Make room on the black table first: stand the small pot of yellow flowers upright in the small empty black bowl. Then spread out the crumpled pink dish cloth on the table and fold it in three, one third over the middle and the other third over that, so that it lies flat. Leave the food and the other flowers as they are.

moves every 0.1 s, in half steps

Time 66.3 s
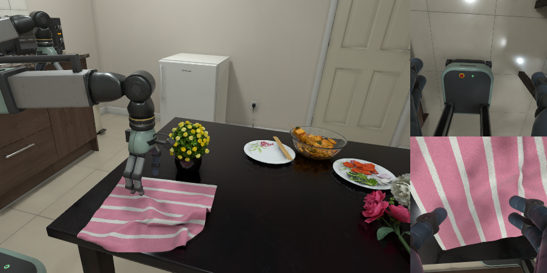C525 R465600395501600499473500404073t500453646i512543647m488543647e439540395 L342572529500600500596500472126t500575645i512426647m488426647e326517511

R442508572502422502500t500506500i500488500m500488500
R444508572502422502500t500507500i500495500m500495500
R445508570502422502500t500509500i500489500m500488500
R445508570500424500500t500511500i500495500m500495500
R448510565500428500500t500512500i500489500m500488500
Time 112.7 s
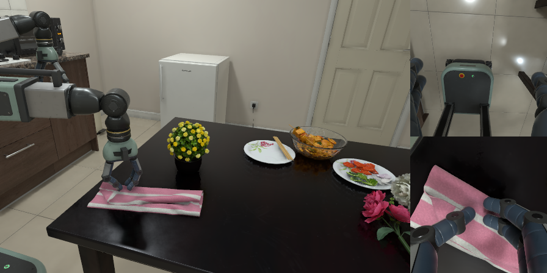C525 R446615407499600499584501554008t500488644i512513646m488513646e422552405 L342572529500600500596500472126t500575645i512426647m488426647e326517511

hold
hold
Rm500502500
Rt500496500i500504501m500505500
R496498499i500505501m500506500
R495498497502500498500t500495500i500507501m500506500
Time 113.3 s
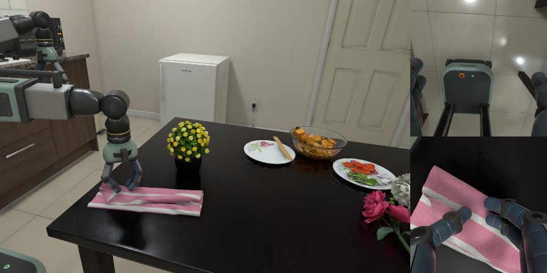C525 R446615407500600500584501554016t500482645i512515646m488517646e422553405 L342572529500600500596500472126t500575645i512426647m488426647e326517511

R493500496t500494501i500508501m500507501
R493500496t500496500i500509500
R493500496t500496500i500510500m500504500
R493500496t500496500i500510500m500504500
R493498496t500493500i500509500m500506500
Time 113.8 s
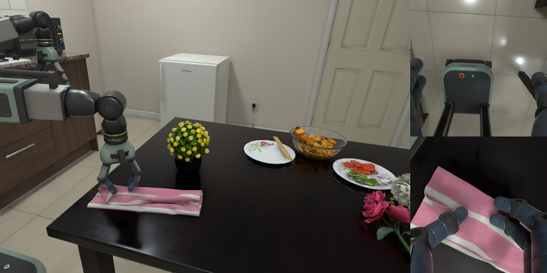C525 R445615406500600501584499554029t500478645i512527646m488521646e420553403 L342572529500600500596500472126t500575645i512426647m488426647e326517511

R493498496t500492500i500502500m500508500
R493498496t500490500m500510500
R493498496t500490500i500501500m500511500
R493498496t500492500m500510500
R493498496t500491500i500504500m500510500
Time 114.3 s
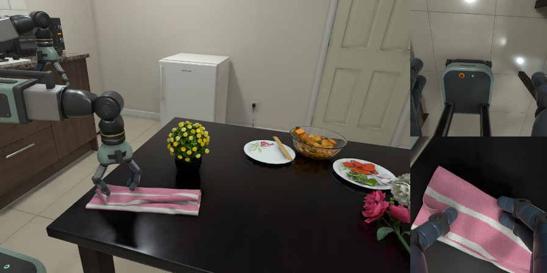C525 R444615405500600501584499554050t500465645i512530646m488534646e419553403 L342572529500600500596500472126t500575645i512426647m488426647e326517511

R493498496t500497501m500508501
R493498496t500498500i500505500m500508500
R493498496t500501500m500506500
R493498496m500504500
Rm500501501
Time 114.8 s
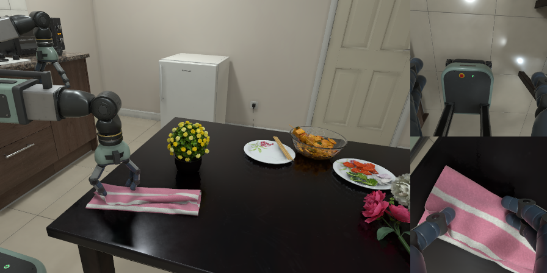C525 R442615404500600501584499554058t500463645i512535646m488542646e417553402 L342572529500600500596500472126t500575645i512426647m488426647e326517511

Rt500502500i500498500
Rt500505500i500495500m500495500
Rt500508499i500493499m500492499
Rt500508499i500494499m500492499
Ri500495500m500494500
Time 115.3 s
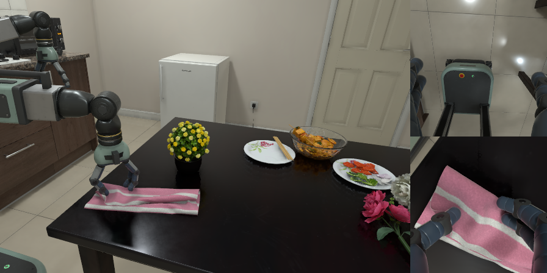C525 R442615404500600501584499554044t500471644i512529646m488535646e417553402 L342572529500600500596500472126t500575645i512426647m488426647e326517511

hold
Rm500497500
Rt500500501i500498500
Ri500499500
hold
R498500500497500504500
R498500500494498507500
R496500499t500497500i500503500m500501500
R495500497497496504500t500495501i500506501
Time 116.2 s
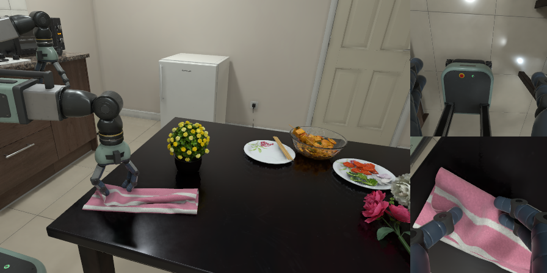C525 R442615404498600499584503554041t500471645i512527646m488533646e418553403 L342572529500600500596500472126t500575645i512426647m488426647e326517511

R491502494498494502500t500486500i500515500m500509501
R491502492500492500500t500493500i500508500m500503501
R491502492500492500500t500488500i500517500m500512501
R493502493500492500500t500495500i500506500m500508501
R493502493t500490500i500510500m500515500
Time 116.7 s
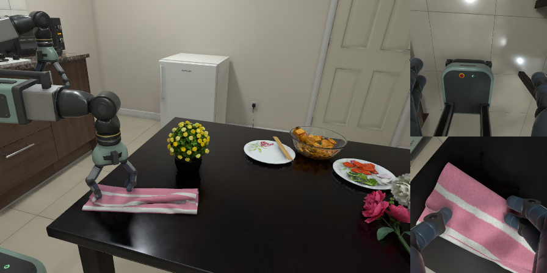C525 R440615402498600498581502558067t500457646i512543647m488540646e417553402 L342572529500600500596500472126t500575645i512426647m488426647e326517511

R493502493500494502500t500495500i500504500
R493502493500494502500t500492500i500507500m500517500
R493502493500492502500m500514500
R495502493500492502500t500493500i500507500m500514499
R495502493500492502500t500494500m500511499
